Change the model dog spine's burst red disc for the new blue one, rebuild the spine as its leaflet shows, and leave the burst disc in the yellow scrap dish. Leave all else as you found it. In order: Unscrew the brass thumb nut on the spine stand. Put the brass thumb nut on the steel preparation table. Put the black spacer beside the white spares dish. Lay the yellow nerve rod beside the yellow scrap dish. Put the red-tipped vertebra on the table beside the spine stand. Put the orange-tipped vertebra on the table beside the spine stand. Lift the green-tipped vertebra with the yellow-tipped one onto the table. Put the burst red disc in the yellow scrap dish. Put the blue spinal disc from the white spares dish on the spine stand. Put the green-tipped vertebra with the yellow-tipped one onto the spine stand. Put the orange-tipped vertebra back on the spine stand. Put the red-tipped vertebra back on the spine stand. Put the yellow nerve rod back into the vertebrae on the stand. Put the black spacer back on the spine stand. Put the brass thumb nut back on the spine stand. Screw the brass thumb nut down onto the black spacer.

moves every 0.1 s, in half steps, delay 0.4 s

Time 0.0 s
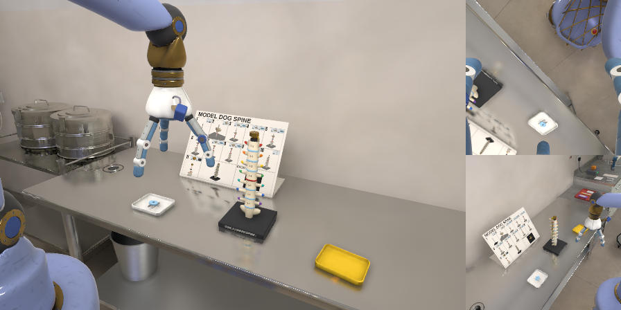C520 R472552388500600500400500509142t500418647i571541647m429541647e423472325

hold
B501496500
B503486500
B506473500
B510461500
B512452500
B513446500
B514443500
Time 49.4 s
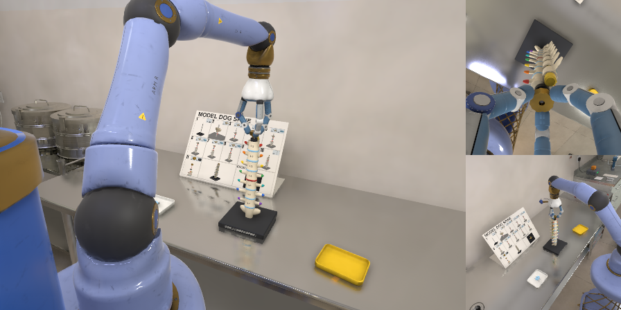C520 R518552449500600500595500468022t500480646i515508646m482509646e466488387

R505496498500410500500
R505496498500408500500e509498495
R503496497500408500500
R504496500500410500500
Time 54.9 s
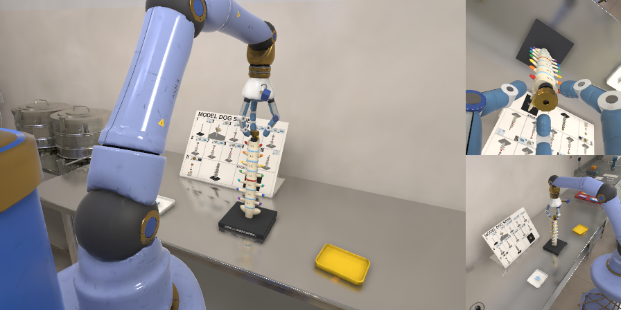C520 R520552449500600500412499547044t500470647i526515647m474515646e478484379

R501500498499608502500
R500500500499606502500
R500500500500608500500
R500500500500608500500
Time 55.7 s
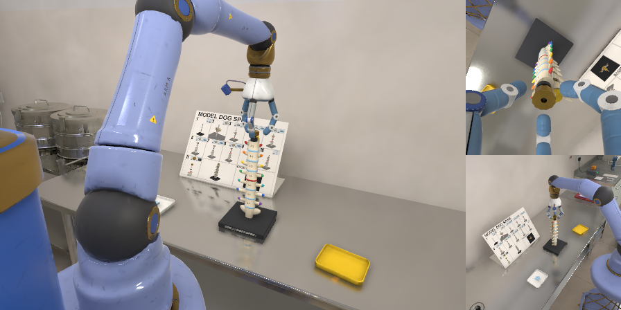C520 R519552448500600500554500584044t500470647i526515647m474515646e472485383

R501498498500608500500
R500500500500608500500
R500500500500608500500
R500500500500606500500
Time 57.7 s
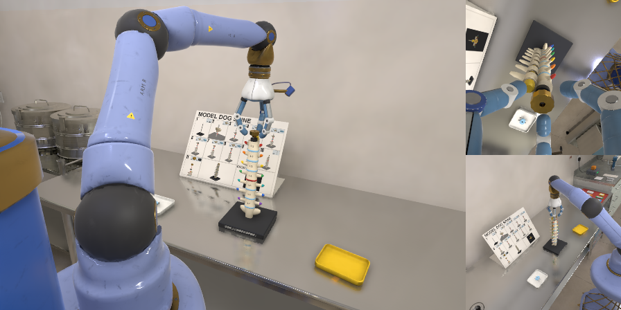C520 R520552449500600500458500409044t500470647i526515647m474515646e459494394

Rt500506500i495498500m504498500
Rt500506500i496497500m504498500
Rt500506500i496497500m504497500
Rt500501499i495497500m499500500
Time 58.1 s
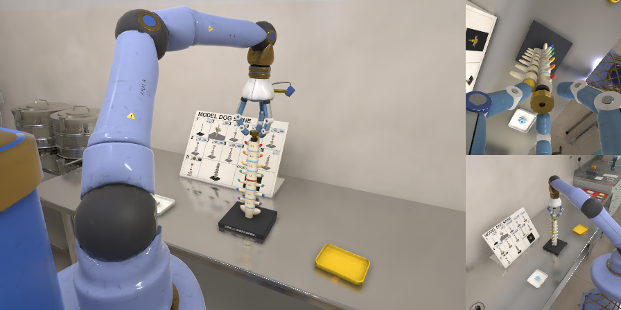C520 R520552449500600500458500409034t500476647i522513647m478513646e459493394

hold
Ri495497500
Rt500506498i496498498m506496498
Rt500509497i493496496m511494496
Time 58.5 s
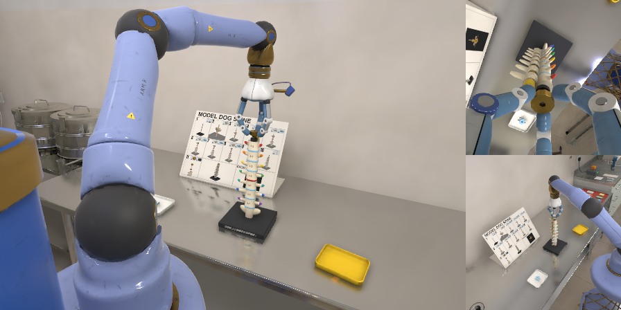C520 R520552449500600500458500409025t500481648i517509647m480512647e459493394

Ri494497496m509495496
Rt500509497i492496496m510494496
R500498500500488500500i491495495m510493495
R500498500500474500500e500502500
R500498500500456500500
R498498499500440500500t500509496
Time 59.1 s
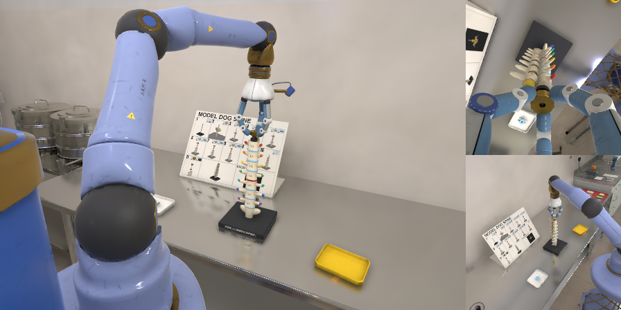C520 R520552449500600500458500409023t500482647i515508647m480512646e459494394

R498498499500424500500
R499498497500414500500t500510496i491494495m512493495
R501498498500410500500t500512495i489494494m513492494
R501498498500408500500t500513494i488494493m514492493
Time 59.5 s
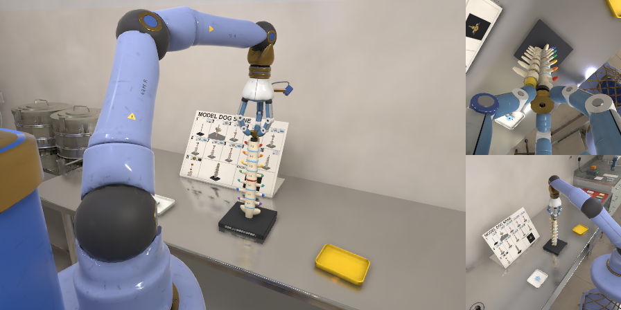C520 R520552450500600500480500402022t500482647i514508646m480511646e459494394

R502498496500406500500
R500498496500408500500m514492494
R500496496500410500500i488494494
R502496494500408500500
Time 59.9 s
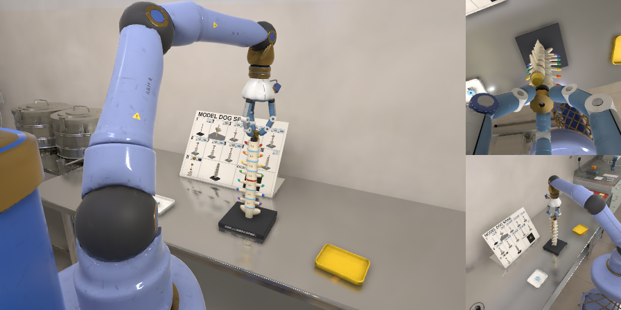C520 R519552450500600500540500409022t500481647i514507646m481511646e462491391

R502496494500408500500
R502496494500408500500
R504498495500408500500m512491493e508494492
R504498495501410498500
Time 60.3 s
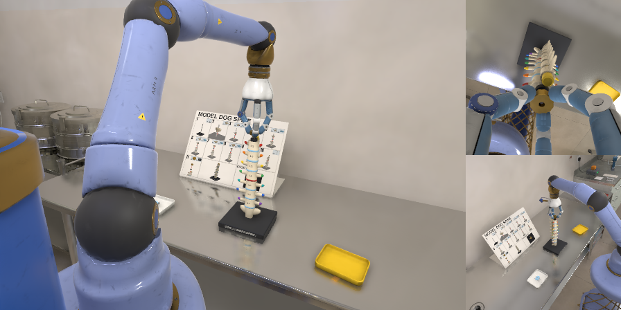C520 R518552450500600500588500453022t500481647i515507646m481511646e466488388

R503498497501408498500
R504498495498408499500i487496494m511490494
R506498496498408499500
R506498496500408500500
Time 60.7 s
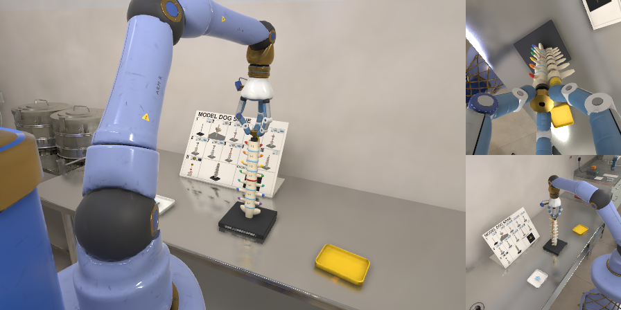C520 R518552449500600501598500517022t500481647i515507646m482511646e468487386

R506498496500408500500
R505498498500410500500
R507498499501408498500
R507498499501408498500
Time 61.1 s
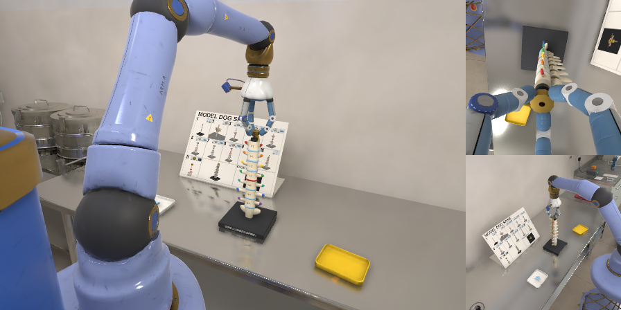C520 R518552448500600500566500575022t500481647i515507646m481511646e471485384

R507498499501408498500
R506498501500410500500
R506498501500408500500
R506500501500408500500i486495493m511489493
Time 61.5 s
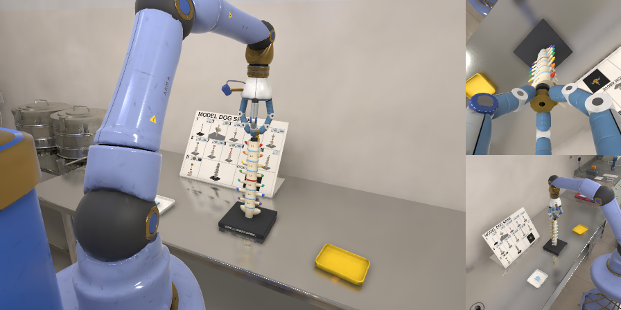C520 R519551448500600501506499600022t500481647i515507646m481511647e473484381

R506500501501408498500
R506500501501410498500
R506498502501410498500
R506498502500410500500e505502498
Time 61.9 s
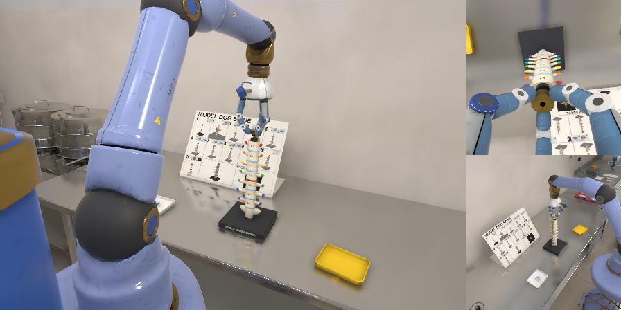C520 R519551448499600500443499582022t500482647i516507646m481511647e476484380

R506498502500408500500
R503498503500408500500
R503498503502408501500
R501500503502410501500
